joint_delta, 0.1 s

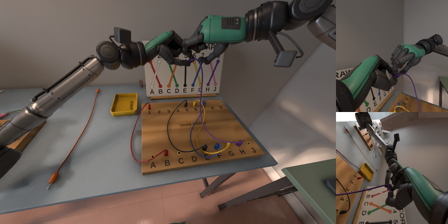R joints 112 74 -71 113 120 -47 -54, 553 -167 1056, 59 25 -77, 8 93 36, 13, tips 17 27 106, 18 67 108, 6 43 74, -10 41 66, -22 39 60. L joints 84 22 -55 91 108 -29 0, 560 -156 1052, -15 -87 -47, -59 46 -66, 1, tips 15 -35 124, 16 -57 125, 7 -45 63, -10 -43 56, -22 -41 51. Torso joints 130. Base. Camera 213 -18 1167, 71 -18 -68, -19 -98 6

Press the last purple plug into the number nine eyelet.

R484513491523476561546501t500500500i500500500m500500500r500500499l500500500 L500500500501500500501499t502489496i502510496r500500501l501501501 B500500500
